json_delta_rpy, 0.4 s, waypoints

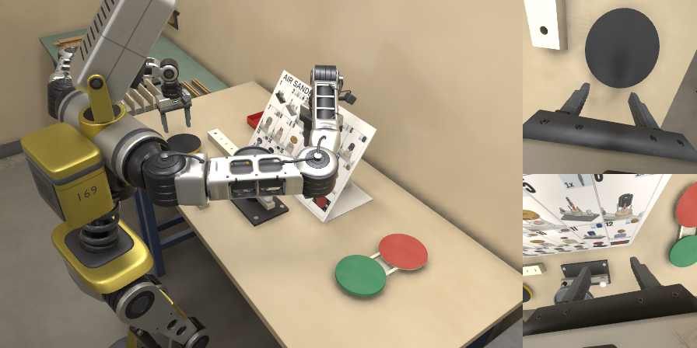R 499 -245 211, 2 1 -100, -8 -100 -1, 71. L 428 324 52, -1 -5 -100, -96 29 0, 70. Base. Camera -330 -886 934, 55 57 -62, 72 -69 0

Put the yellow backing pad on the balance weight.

{"right": {"position": {"x": -22.1, "y": 98.5, "z": -12.3}, "rotation": {"roll": 0.7, "pitch": -1.3, "yaw": 17.8}}, "left": {"position": {"x": -19.0, "y": 10.0, "z": 6.2}, "rotation": {"roll": -4.0, "pitch": 1.2, "yaw": 13.3}}, "base": {"forward": -0.1, "left": 0.0, "turn_left": 0.0}}
